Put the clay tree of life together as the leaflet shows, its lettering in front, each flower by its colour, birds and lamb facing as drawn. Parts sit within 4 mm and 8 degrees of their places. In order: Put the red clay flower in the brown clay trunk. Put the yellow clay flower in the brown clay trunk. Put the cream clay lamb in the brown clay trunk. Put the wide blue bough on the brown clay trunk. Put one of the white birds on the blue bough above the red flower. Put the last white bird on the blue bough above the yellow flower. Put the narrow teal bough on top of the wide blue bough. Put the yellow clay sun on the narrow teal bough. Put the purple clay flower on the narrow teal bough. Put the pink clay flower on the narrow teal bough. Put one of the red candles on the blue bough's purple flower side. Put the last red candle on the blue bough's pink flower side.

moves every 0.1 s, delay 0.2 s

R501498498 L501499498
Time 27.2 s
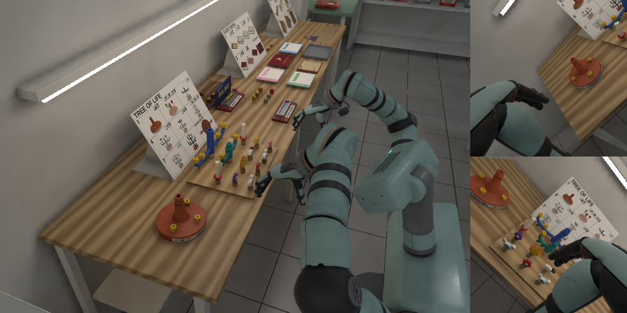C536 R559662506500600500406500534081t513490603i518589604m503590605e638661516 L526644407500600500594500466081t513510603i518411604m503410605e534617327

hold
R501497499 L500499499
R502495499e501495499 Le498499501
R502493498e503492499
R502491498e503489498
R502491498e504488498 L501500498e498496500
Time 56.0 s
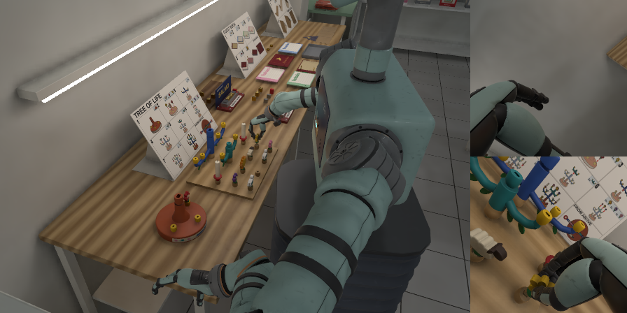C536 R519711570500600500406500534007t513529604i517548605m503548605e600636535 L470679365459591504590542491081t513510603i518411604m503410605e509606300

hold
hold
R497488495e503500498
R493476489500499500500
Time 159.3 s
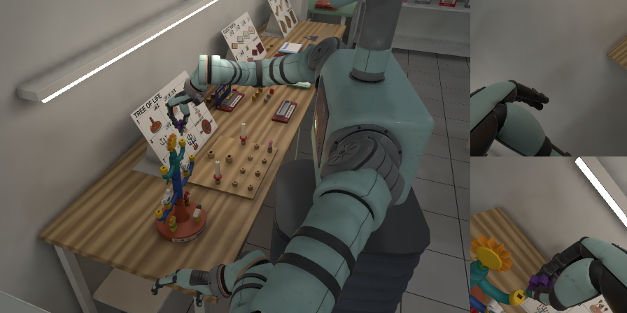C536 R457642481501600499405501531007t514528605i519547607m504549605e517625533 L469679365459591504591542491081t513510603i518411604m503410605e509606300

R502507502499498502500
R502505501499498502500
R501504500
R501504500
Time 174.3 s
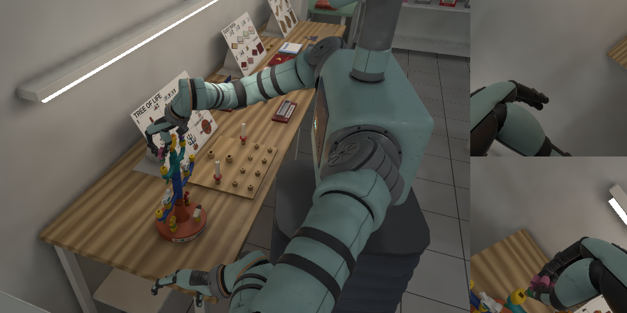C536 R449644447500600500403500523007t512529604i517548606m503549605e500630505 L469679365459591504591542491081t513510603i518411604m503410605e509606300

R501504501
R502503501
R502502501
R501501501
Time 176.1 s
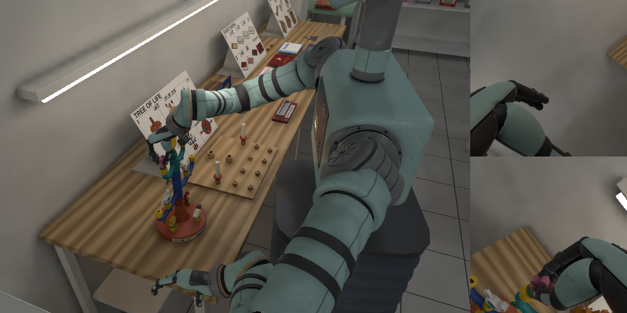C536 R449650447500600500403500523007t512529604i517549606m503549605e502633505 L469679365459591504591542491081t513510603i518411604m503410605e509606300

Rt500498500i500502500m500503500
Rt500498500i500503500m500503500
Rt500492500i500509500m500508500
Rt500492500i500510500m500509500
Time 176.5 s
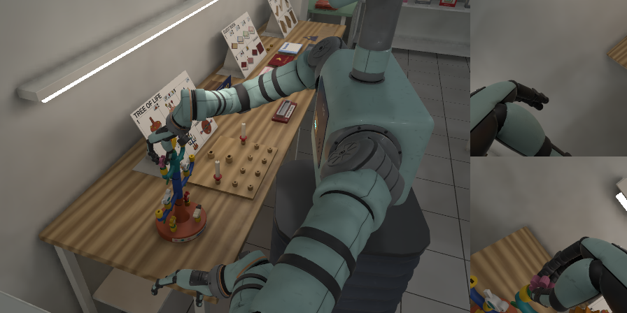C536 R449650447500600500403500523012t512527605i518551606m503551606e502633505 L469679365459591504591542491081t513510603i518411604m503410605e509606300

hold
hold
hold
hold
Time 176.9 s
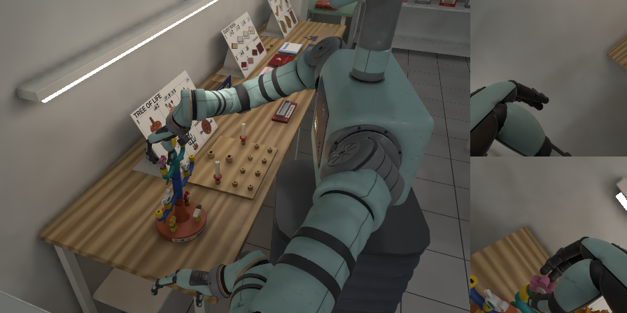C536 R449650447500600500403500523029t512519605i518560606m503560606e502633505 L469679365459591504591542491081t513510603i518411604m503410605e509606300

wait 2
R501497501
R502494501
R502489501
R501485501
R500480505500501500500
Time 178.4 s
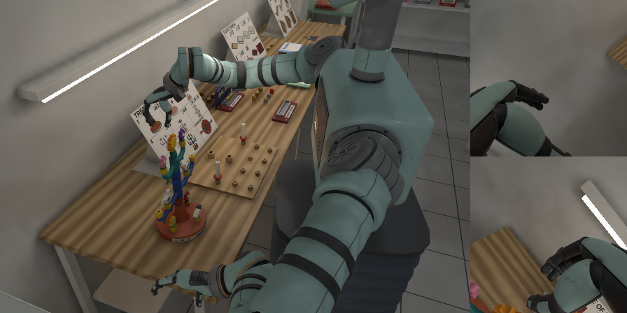C536 R446629466499600499403499525031t512518605i518562606m503561606e502619519 L469679365459591504591542491081t513510603i518411604m503410605e509606300

R509512550e533515524
R511515549
R514517547500501500500
R517518546500502500500
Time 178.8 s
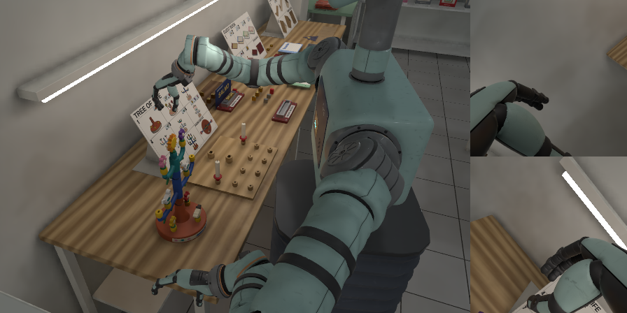C536 R448632489499600500404499527031t512518605i518562606m503561606e515624532 L469679365459591504591542491081t513510603i518411604m503410605e510606300

R520518545501502500500e542512516
R522519542e543512513
R524521541501501500500e544510510
R525522539e544510507
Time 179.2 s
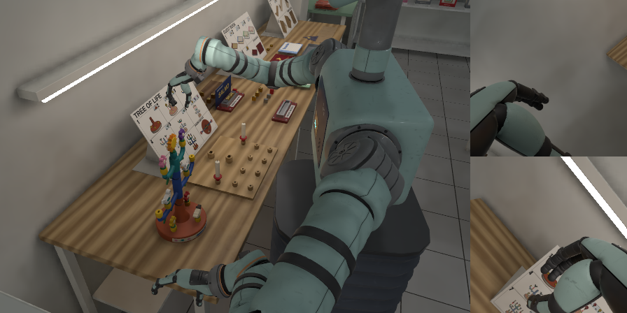C536 R455640510499600499404499529031t512518605i518562606m503561606e533630541 L469679365459591504591542491081t513510603i518411604m503410605e509606300

R526522538500502500500
R528524537
R529524536
R528525535501501499500
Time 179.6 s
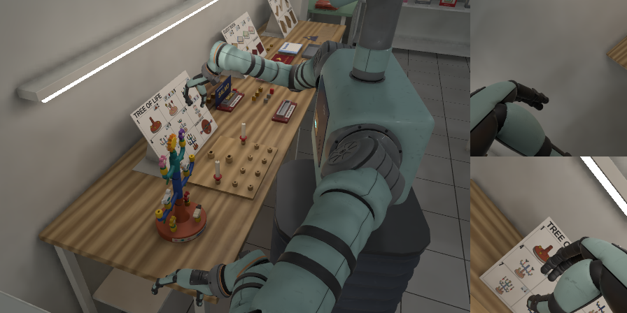C536 R465650528499600499405499530031t512518605i518562606m503561606e553634545 L469679365459591504591542491081t513510603i518411604m503410605e509606300

R528526535e536508493
R529526534500501500500e534509490
R529526533
R528527532501501500500
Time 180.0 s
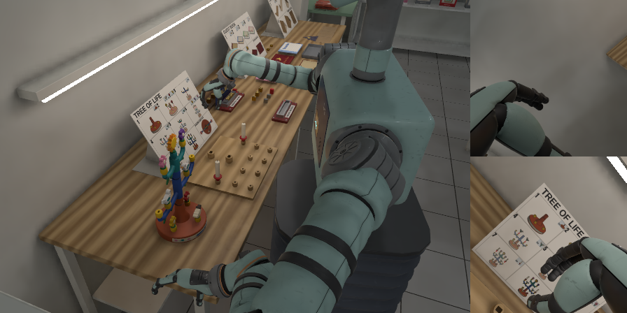C536 R477662544500600500405500531031t512518605i518562606m503561606e571637544 L469679365459591504591542491081t513510603i518411604m503410605e509606300

R528528532501502499500
R529529532
R529528532
R527527530
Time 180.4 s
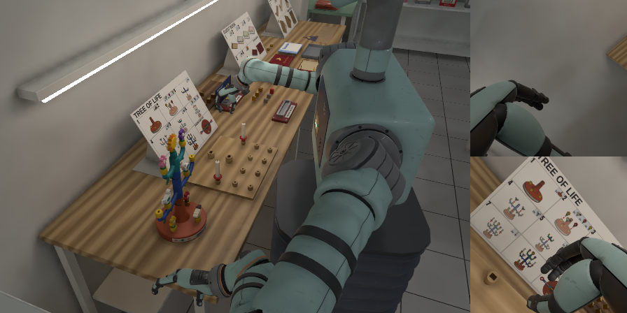C536 R489675559500600499406500533031t512518605i518562606m503561606e583639540 L469679365459591504590542491081t513510603i518411604m503410605e509606300

R525525528501501500500
R520520522
R515515516
R510509510e501504496
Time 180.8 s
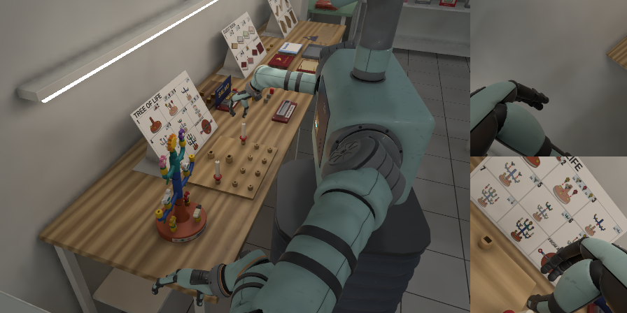C536 R501687573500600500406500534031t512518605i518562606m503561606e590639537 L469679365459591504590542491081t513510603i518411604m503410605e509606300

hold
hold
hold
hold
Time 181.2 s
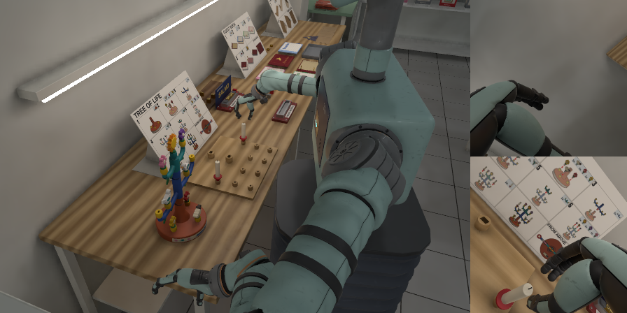C536 R506692578500600500406500534031t512518605i518562606m503561606e591640536 L469679365459591504590542491081t513510603i518411604m503410605e509606300

hold
R499498498
R498498498
hold
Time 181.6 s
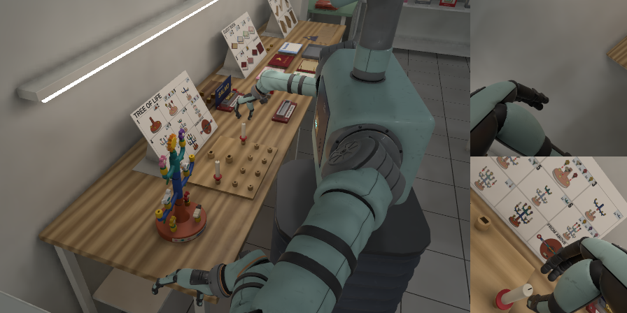C536 R505692578500600500406500534031t512518605i518562606m503561606e591640536 L469679365459591504590542491081t513510603i518411604m503410605e509606300

hold
R500507499
R501516499
R501523500
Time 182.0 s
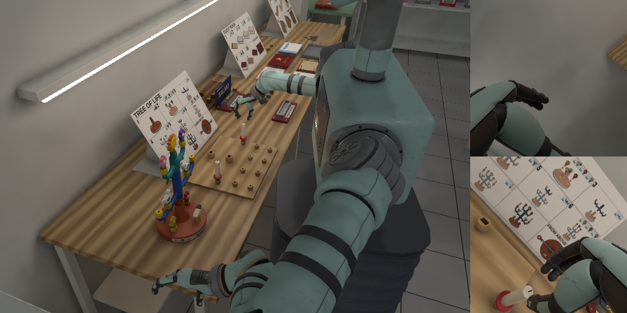C536 R505693578500600500406500534031t512518605i518562606m503561606e590641536 L469679365459591504590542491081t513510603i518411604m503410605e509606300

R501527500
R500523499
R500516500500501500500
R501508500
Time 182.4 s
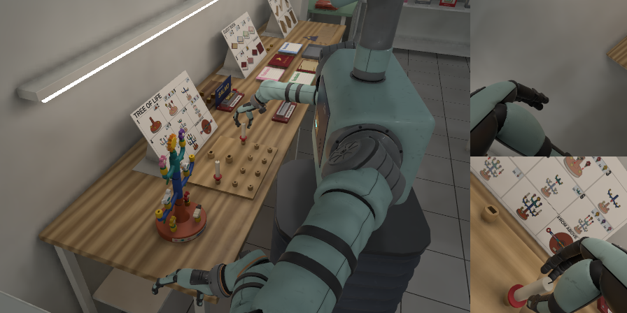C536 R505704578500600500406500534031t512518605i518562606m503561606e588645533 L469679365459591504590542491081t513510603i518411604m503410605e509606300

hold
hold
R500498499
Rt501504500i500495500m501496500
Rt501507500i500493500m501494500
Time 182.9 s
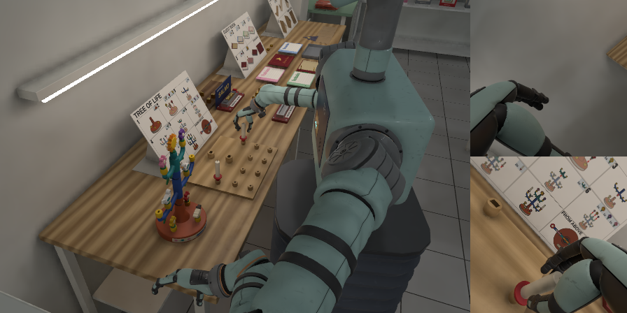C536 R505707578500600500406500535031t512518605i518562606m503561606e586646532 L469679365459591504590542491081t513510603i518411604m503410605e509606300

Ri500493500m500494500
Rt500505500i500493500m500494500
Rt500504500i500493500m500494500
Rt500505500i500492500m500494500
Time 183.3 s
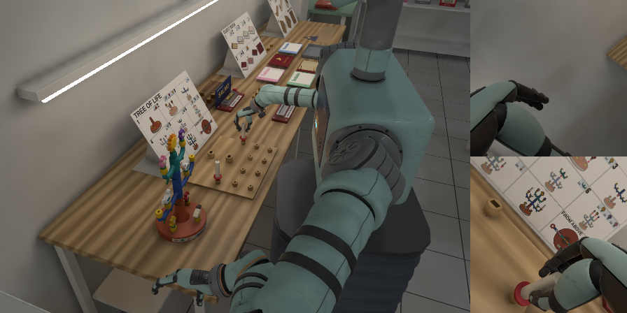C536 R505707578500600500406500535018t513524605i518555606m503555606e586646532 L469679365459591504590542491081t513510603i518411604m503410605e509606300

Rt500505499i500492499m500494499
Rt500503499i500496498m500498499
Rt500509497i500494497m500498498
Rt501515495i499492496m500497498
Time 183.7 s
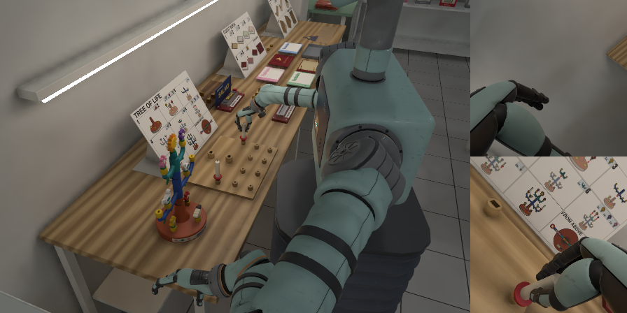C536 R505707578500600500406500535011t513526605i518548606m503550606e586646532 L469679365459591504590542491081t513510603i518411604m503410605e509606300

Rt501516495i499491497m500496498
R501496499t502514495
R501493499
R500490500i499490496
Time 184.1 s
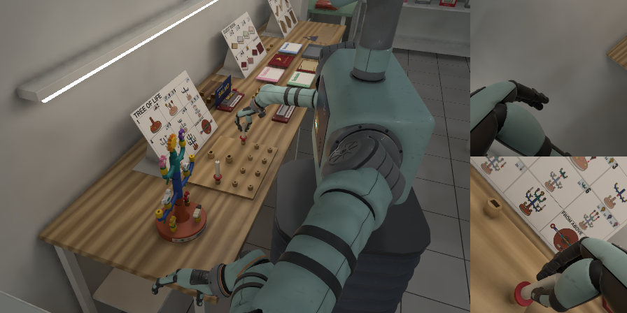C536 R505707578500600500406500535009t513527604i518548606m503550605e586646532 L469679365459591504590542491081t513510603i518411604m503410605e509606300

R500487500
R500486499
R500487499
R501491500
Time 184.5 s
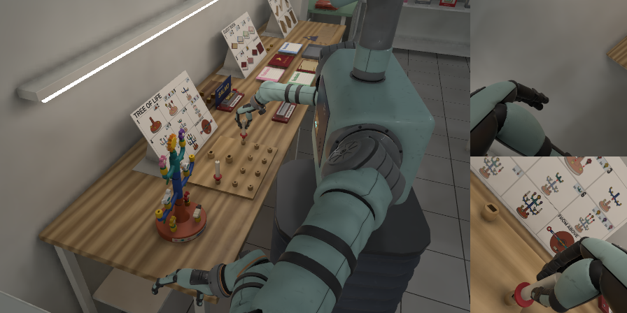C536 R505703578500600500406500535009t513528604i517548606m503550605e587645533 L469679365459591504590542491081t513510603i518411604m503410605e509606300

hold
R500498499
hold
R499497498
R497490494500499500500
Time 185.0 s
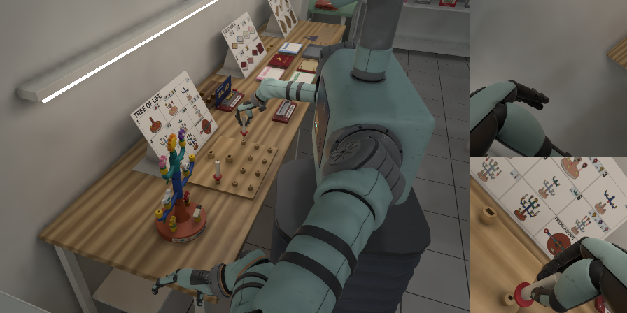C536 R505700578500600500406500535009t513528604i517548606m503550605e588644534 L469679365459591504590542491081t513510603i518411604m503410605e509606300

R494481488
R489472481499499500500e503497502
R486466476
R484463472498498499500
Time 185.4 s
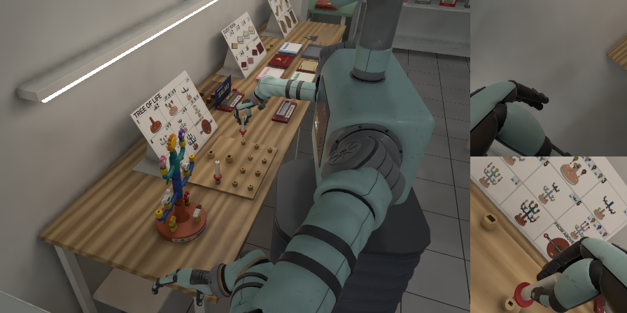C536 R504696575500600500406500534009t513528604i517548606m503550605e589643534 L469679365459591504590542491081t513510603i518411604m503410605e509606300

R483462470497498498500
R482463468497498498500
R481464467497497498500
R479466466497497498500
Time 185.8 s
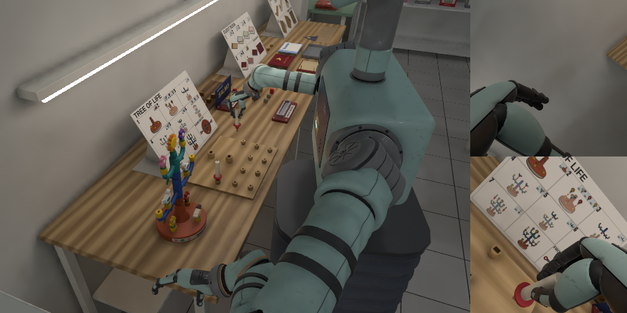C536 R497681563502600498405502532009t513528604i517548606m503550605e589639538 L469679365459591504590542491081t513510603i518411604m503410605e509606300

R479469464497498499500e478491512
R478471462498498500500e475493510
R477475460499498500500e471493510
R477479458e468495508
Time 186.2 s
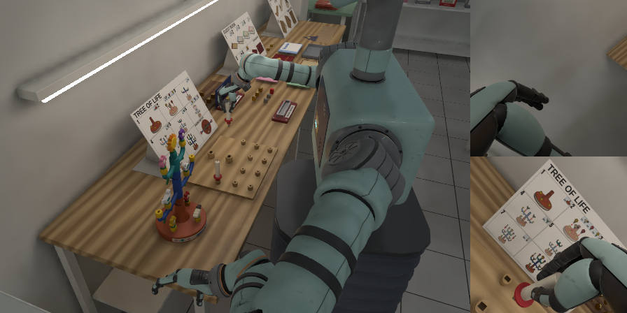C536 R488667548504600495404506529009t513528604i517548606m503550605e581634544 L469679365459591504590542491081t513510603i518411604m503410605e509606300

R476483458500499501500e465498505
R475487457501499502500e462502500
R475492456502499502500e460507495
R476496455502499503500e459510490
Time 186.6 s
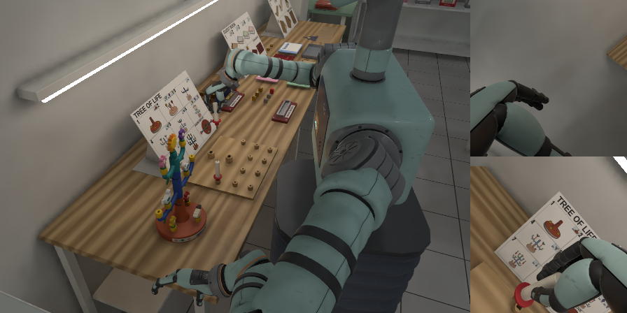C536 R478658530504600495404505527009t513528604i517548606m503550605e567632547 L469679365459591504591542491081t513510603i518411604m503410605e509606300

R477500455502499503500t500513496m501495498e460515484
R480503458502499503500
R483504463502499502500
R488506472501499501500
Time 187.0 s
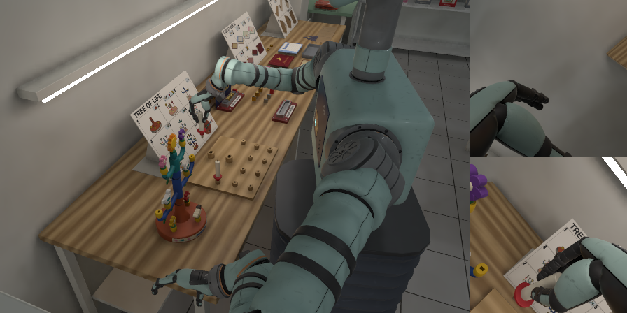C536 R467657510501600499403501526009t513528604i517548606m503550605e549636542 L469679365459591504591542491081t513510603i518411604m503410605e509606300

R492505481
R497502490
hold
R501499501
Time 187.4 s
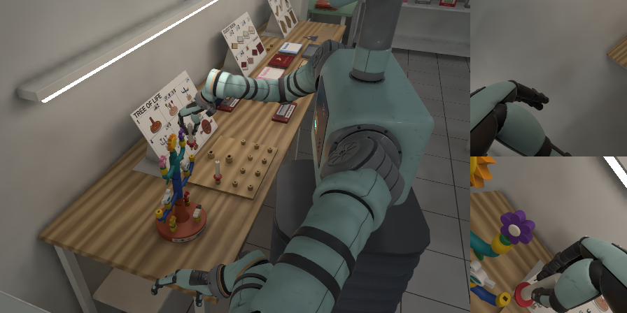C536 R461660497499600501403499525009t512527604i517548605m504550605e539641535 L469679365459591504591542491081t513510603i518411604m503410605e509606300

Rt502514496i500491497
hold
R501503500
R501507500
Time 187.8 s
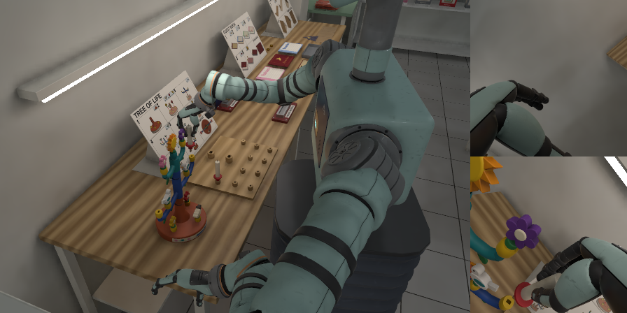C536 R460660497499600501403499525009t512527604i518548605m504550605e538642535 L469679365459591504591542491081t513510603i518411604m503410605e509606300

R501508500
R502506500501500500500
R502504500
R501503500500500500500
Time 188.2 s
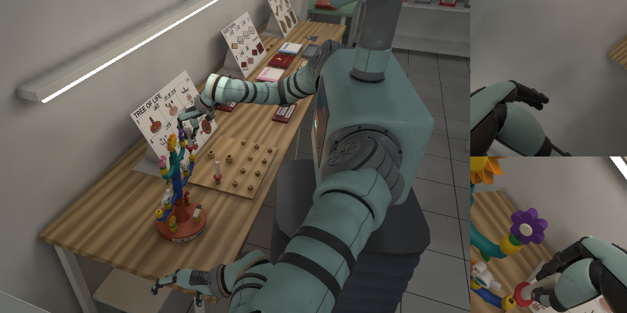C536 R460663497499600501403499525009t512527604i518548606m504550605e540643534 L469679365459591504591542491081t513510603i518411604m503410605e509606300

R501503500
R501503500t503514496
hold
hold
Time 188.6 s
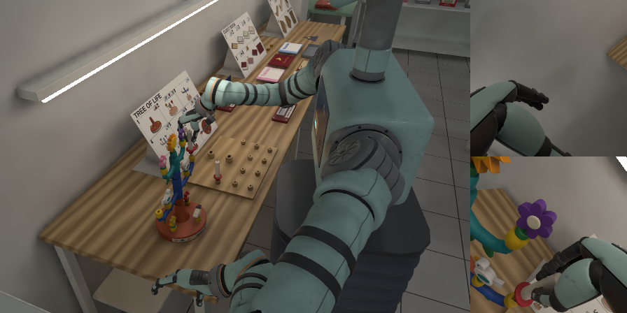C536 R460666497499600501403499525009t512528604i518548606m504550605e540643534 L469679365459591504591542491081t513510603i518411604m503410605e509606300

hold
hold
hold
R502499501
hold
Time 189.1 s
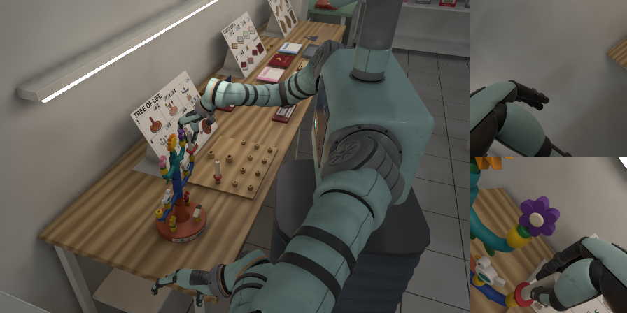C536 R460666497499600501403499525009t513528605i518548606m504550605e541644534 L469679365459591504591542491081t513510603i518411604m503410605e509606300

hold
hold
R501502500
R502504500
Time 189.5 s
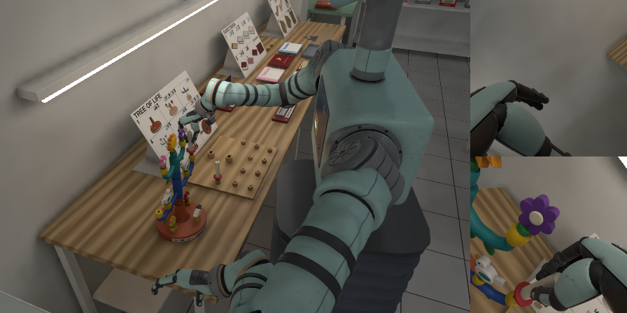C536 R461666497499600501403499525009t513528605i518548606m504550605e541644534 L469679365459591504591542491081t513510603i518411604m503410605e509606300

R502505500
R502504500
hold
hold
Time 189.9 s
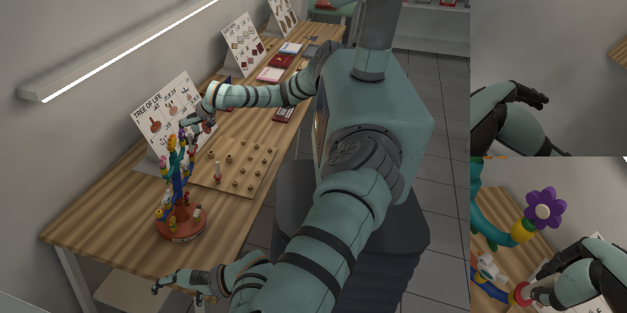C536 R461669497500600501403499525009t513528605i519548606m504550605e542644534 L469679365459591504591542491081t513510603i518411604m503410605e509606300

hold
Rt501507498i499495498m500498499
Rt500499500i500499500m500499500
Ri500501500m500501500
R501499500t500499500i500502500m500502500
Rt500499500i500502500m500503500
